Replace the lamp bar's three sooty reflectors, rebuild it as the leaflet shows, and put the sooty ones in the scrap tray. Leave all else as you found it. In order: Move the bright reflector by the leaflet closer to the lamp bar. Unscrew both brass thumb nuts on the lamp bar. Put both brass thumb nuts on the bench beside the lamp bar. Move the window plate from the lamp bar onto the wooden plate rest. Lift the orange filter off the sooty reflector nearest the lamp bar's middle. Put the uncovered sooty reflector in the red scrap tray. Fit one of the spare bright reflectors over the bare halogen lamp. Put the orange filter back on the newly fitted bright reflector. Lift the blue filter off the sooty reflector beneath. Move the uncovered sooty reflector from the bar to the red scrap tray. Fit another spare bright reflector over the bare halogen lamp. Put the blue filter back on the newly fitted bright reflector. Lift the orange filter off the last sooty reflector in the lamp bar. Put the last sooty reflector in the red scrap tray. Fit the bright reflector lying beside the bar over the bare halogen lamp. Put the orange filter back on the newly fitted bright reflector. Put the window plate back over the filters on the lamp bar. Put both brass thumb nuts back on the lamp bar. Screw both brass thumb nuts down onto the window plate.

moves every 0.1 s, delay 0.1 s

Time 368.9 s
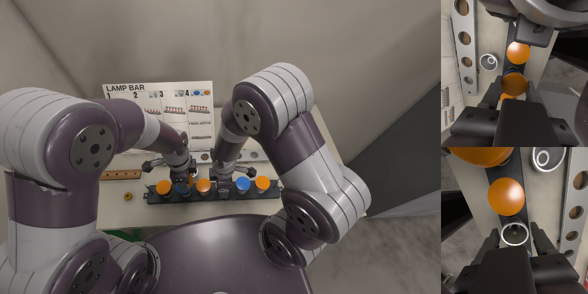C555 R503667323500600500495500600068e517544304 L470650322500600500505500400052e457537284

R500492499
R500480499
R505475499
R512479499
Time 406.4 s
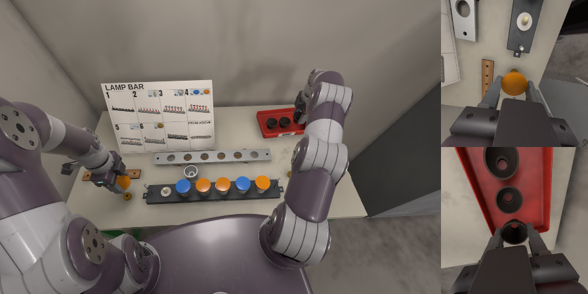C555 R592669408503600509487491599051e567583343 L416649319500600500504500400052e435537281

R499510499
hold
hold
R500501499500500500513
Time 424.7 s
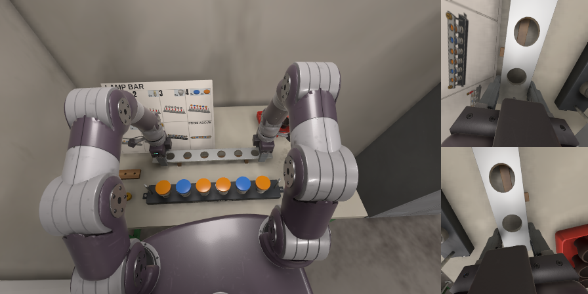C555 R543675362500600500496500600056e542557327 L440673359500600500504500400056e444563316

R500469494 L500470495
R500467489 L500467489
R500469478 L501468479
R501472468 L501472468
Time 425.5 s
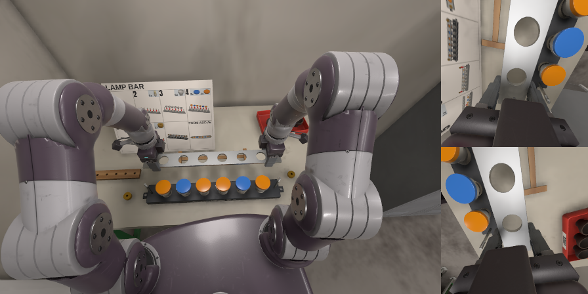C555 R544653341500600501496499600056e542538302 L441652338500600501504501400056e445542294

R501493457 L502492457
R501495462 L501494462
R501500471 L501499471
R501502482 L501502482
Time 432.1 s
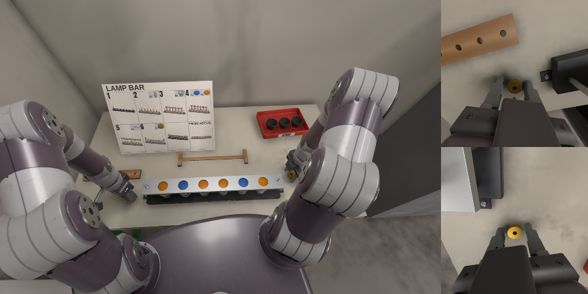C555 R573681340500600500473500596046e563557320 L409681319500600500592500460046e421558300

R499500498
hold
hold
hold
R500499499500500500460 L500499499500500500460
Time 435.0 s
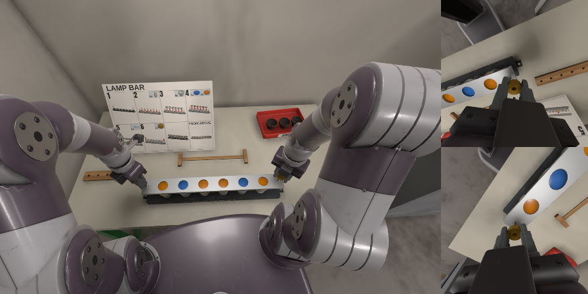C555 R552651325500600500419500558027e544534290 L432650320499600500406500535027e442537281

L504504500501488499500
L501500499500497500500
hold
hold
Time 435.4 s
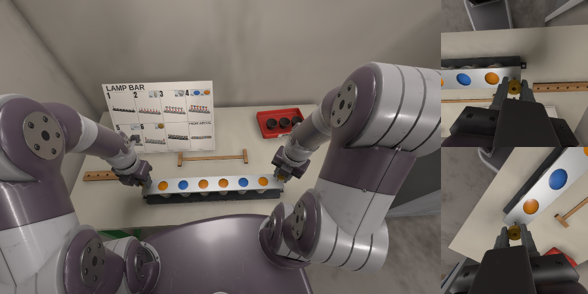C555 R552651325500600500419500558027e544534290 L434651320500600500402500519027e442537282

hold
R499503500 L499504499
R499506499 L499508498
R499507499 L500509498
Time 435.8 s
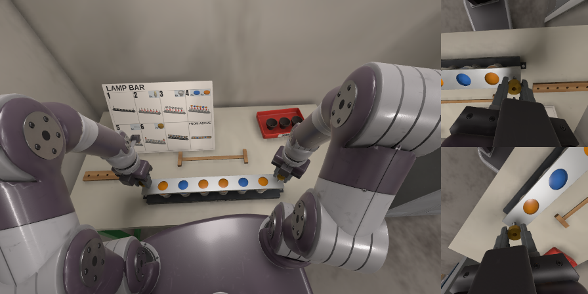C555 R552652325500600500419500558027e545535292 L434652320500600500402500519027e442538283

R500506499 L500507499
R500504499
hold
L500499498
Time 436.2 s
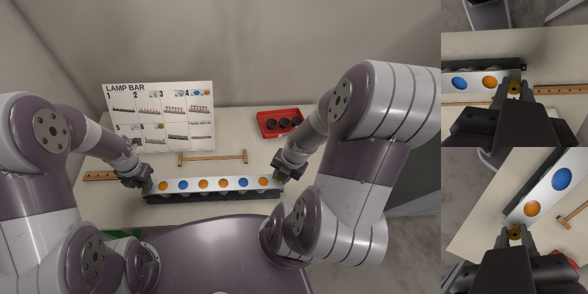C555 R552655325500600500419500558027e545535293 L434655320500600500402500519027e441539285

hold
hold
R500503499 L500504498
R500507499500503500500 L500508498500503500500
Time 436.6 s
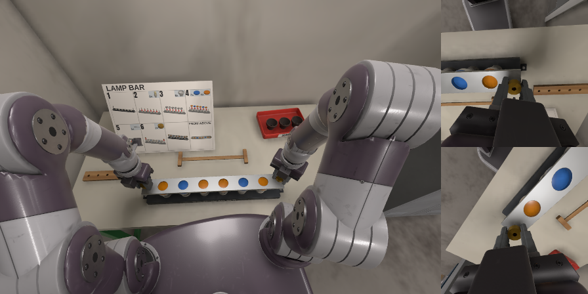C555 R552655325500600500419500558027e545536294 L434655320500600500402500519027e441539285

R500506500500521500500 L500507499500522500500
R500502500500542500500 L500503498500542500500
R500500500500552500500 L500503498500552500500
R500500500500554500500 L500503498499554500500
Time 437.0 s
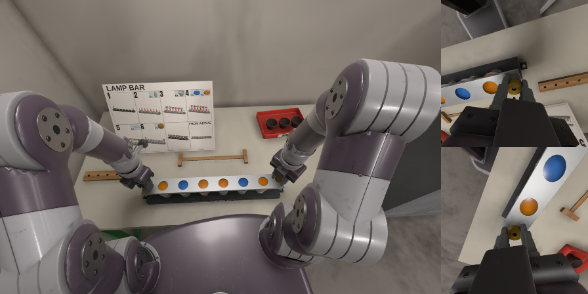C555 R552657325500600500447500585027e546537296 L434657320500600501417499555027e441540286

R500500500500554501500 L500503498499554500500
R500500500500554501500 L501503497500554500500
R500500500501554501500 L501503497500554500500
R500500500501554501500 L501503497499555500500
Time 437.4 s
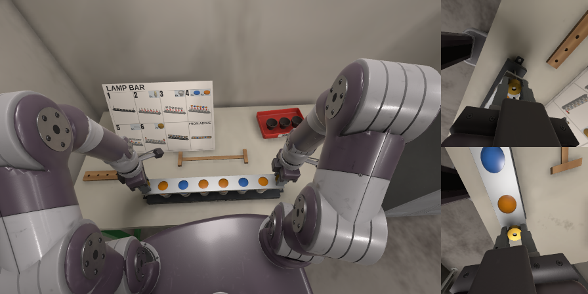C555 R552657325500600500523500597027e546537296 L434657320500600501480499598027e441540286

R500500499501554501500 L501503497499555500500
R500500499501554501500 L501503496499554500500
R500500499501554501500 L501503496499554500500
R500500499501554501500 L501503496499554500500
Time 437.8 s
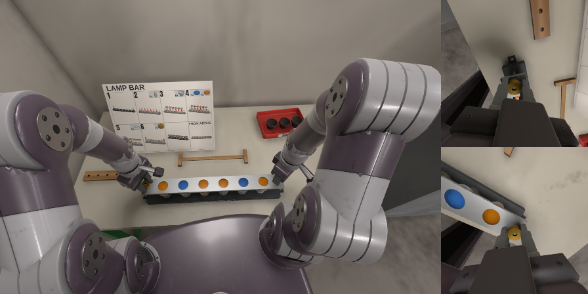C555 R552657325500600500585500552027e546536296 L434657320500600501555499584027e441540286

R500500499501553501500 L501503496499555500500
R500500499501554501500 L500503495499555500500
R500500499501554501500 L500503495499555500500
R500500499501554501500 L500503495499554500500
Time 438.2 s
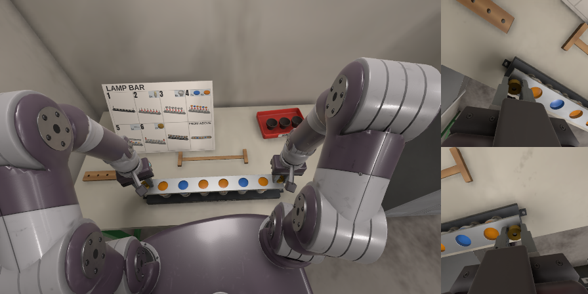C555 R552657325500600500597500477027e545536296 L434657320500600501598500520027e441540286

R500501499501553501500 L500503495500554500500
R500501499501553501500 L499503495500554500500
R500501499501554501500 L499503495499555500500
R500501499501554501500 L499503495499555500500
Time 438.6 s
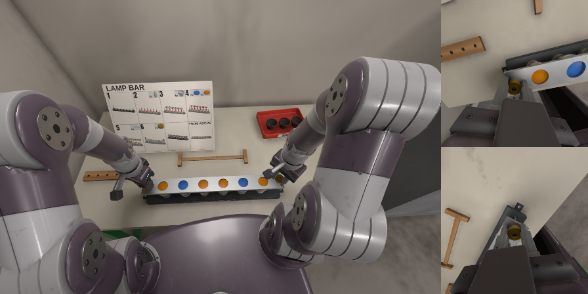C555 R552657325500600499553499415027e545536296 L434657320500600501584500445027e441540286

R500501499501554500500 L499503495499554500500
R500501500501554500500 L498503496500554500500
R499501500501554500500 L498503496500555500500
R499501500501554500500 L498503496500555501500
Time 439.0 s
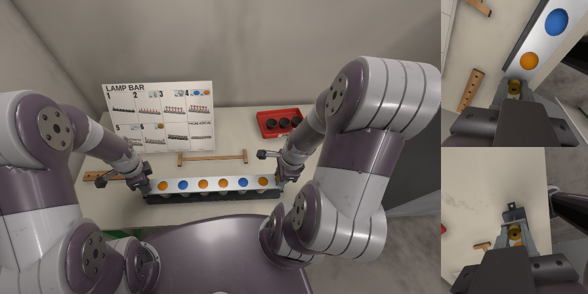C555 R552657325500600499477499403027e545536297 L434657320500600501520500402027e441540286

R500501500501553500500 L498503496500554501500
R500501500501553500500 L498503497500554500500
R500501500501554500500 L498503497500555500500
R500501500501551500500 L498503497500551500500
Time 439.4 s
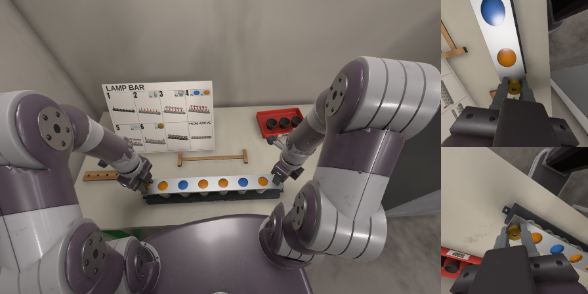C555 R552657325500600499415499447027e545536297 L434657320500600500445500416027e441540287

R500501500501532500500 L498503497500533500500
R500501500501512500500
hold
hold
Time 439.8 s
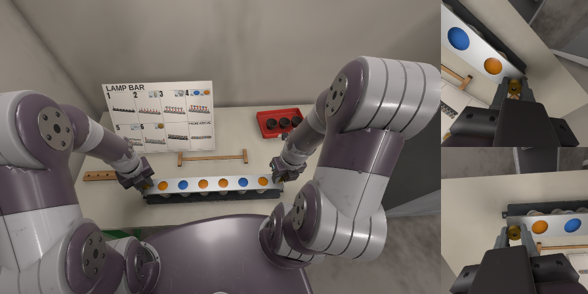C555 R552657325500600499401500483027e545536297 L434657320500600500417500443027e441540286

R500501500501500500511 L499503498500500500511
hold
hold
L499500499
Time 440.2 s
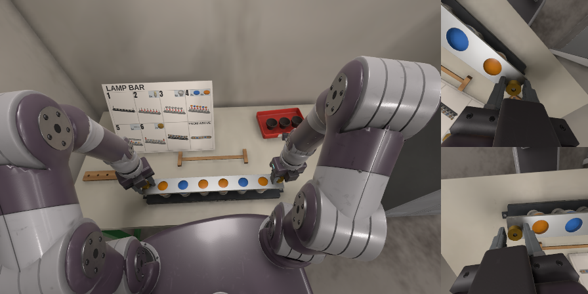C555 R552658325500600500401500484038e546537297 L434658320500600500417500444038e441540287

R500499499500487500500 L500500499500489500500
R500499499500467500500 L500500499500468500500
R500499500500452499500 L500499500500452500500
R499499500500447499500 L500499500500447501500
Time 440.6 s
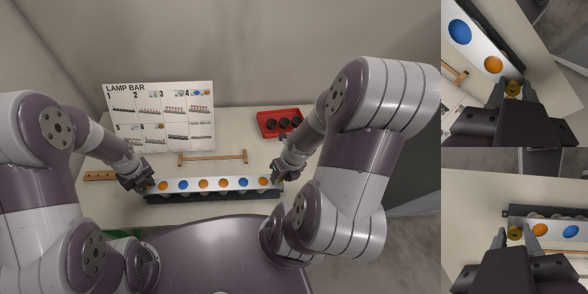C555 R552657325500600500411500454038e546536297 L434658320500600500438500422038e441540287

R499500499500446500500 L500500499500446501500
R500500499500446500500 L500500499500446500500
R501500499500447500500 L500499499500446500500
R500499499500447500500 L500499500500447500500
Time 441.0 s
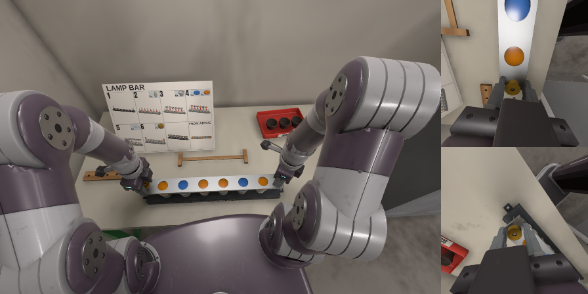C555 R552657325500600500470500405038e546536297 L434658320500600500512500401038e441540287

R500499499500446500500 L500500500500446500500
R500499500500446500500 L500500500500446500500
R500499500500446499500 L500500499500446500500
R500500499500446499500 L500499499500447500500
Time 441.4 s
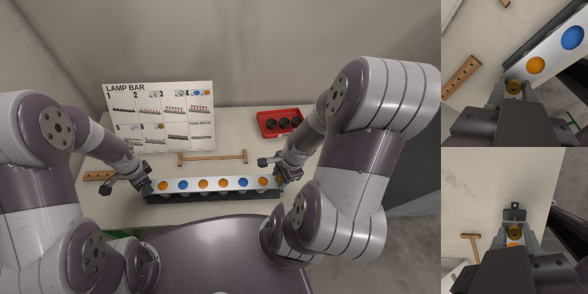C555 R552657325500600500546500411038e546536297 L434658320500600500579500438038e441540287

R500500499500447500500 L500499499500447500500
R500499499500447500500 L500499499500446500500
R500499500500446499500 L500500500500446500500
R500499499500446499500 L500500500500446500500
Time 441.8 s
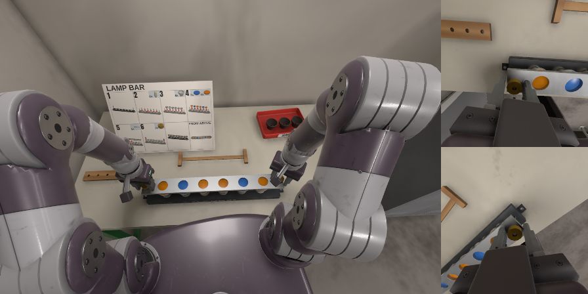C555 R552657325500600500595500469038e546536296 L434658320500600500599500512038e441540287

R500500499500446500500 L500499499500446500500
R500500499500446500500 L500499499500446500500
R500499500500446499500 L500499499500447500500
R500499500500447499500 L500500500500447500500
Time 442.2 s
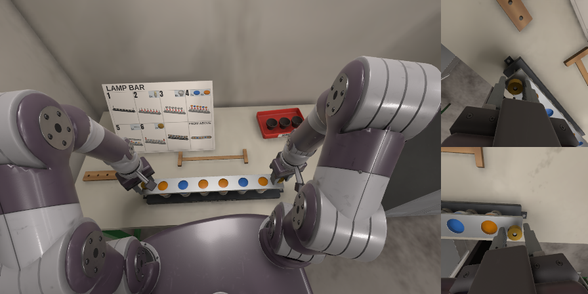C555 R552657325500600500589500546038e546536297 L434658320500600500562500579038e441540287

R500499499500447499500 L500500500500446500500
R500500499500446500500 L500499500500446500500
R500499499500446500500 L500499499500446500500
R500499499500446499500 L500499499500447500500
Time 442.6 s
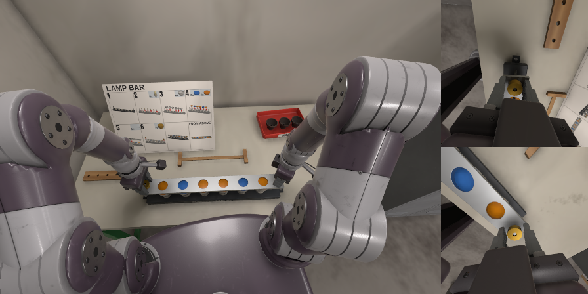C555 R552657325499600500530500595038e546536297 L434658320500600500488500599038e441540287

R500499499500447499500 L500500499500447500500
R500500499500447500500 L500499499500447501500
R500499500500446500500 L500499500500446501500
R500499500500446500500 L500499500500446501500
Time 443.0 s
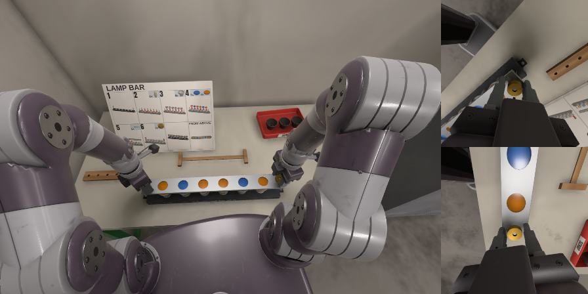C555 R552657325500600500454500589038e546536297 L434658320500600500422500562038e441540287

R500499499501458500500 L500500499500458500500
R500500499501479500500 L500500499501479500500
hold
L500499499500500500500
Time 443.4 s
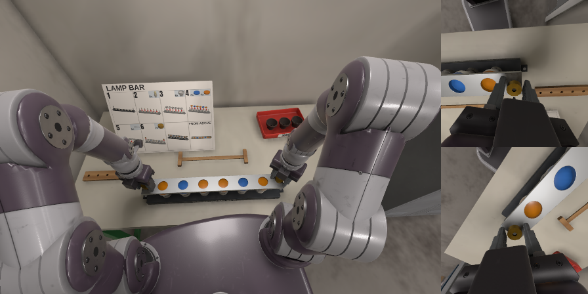C555 R552657325500600500418500557038e546536296 L434658320500600500402500518038e441540287

hold
hold
R500499499500500500462 L500499500500500500462
hold
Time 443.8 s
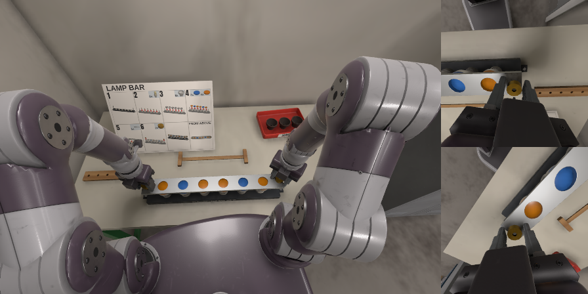C555 R552657325500600500418500558038e546536296 L434658320500600500402500519033e441540287

hold
hold
R500499499500512500500 L500500500500512500500
R500499499500533500500 L500500500500533500500
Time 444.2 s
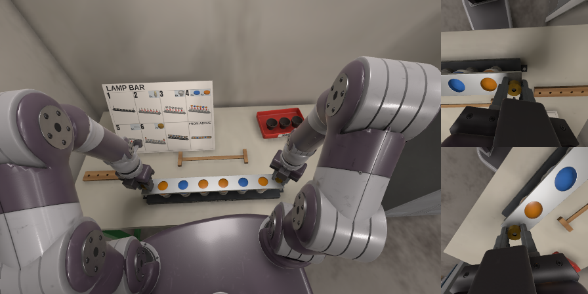C555 R552657325500600500419500559027e546536296 L434658320500600500402500520027e441540287

R500499500500548500500 L500500500500548500500
R500499500500553500500 L501500499501553500500
R500499500500554501500 L501500499501554500500
R500499500500554501500 L501500499500555500500
